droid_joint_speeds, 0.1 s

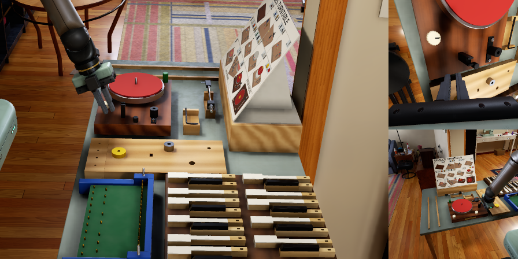R joints -54 22 -14 136 -57 17 6, 389 205 852, 39 -11 -92, 92 2 39, 10. Torso joints 485. Base. Camera 542 -1275 1673, 5 86 -51, 100 -4 5

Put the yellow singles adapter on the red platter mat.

[1.37, -0.06, 0.85, -0.10, 1.45, 0.09, -2.09, 0.91, 0.000, 0.000, 0.000, 0.00]
